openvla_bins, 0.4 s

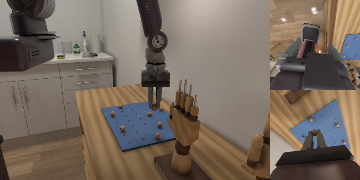R 70 52 656, 0 95 31, -100 0 -1, 17. L -470 -156 862, 0 95 31, 100 -3 7, 94. Base. Camera 394, 0 -95 -31

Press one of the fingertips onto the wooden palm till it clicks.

145 95 62 128 128 128 0 128 128 128 128 128 128 255 128 128 128
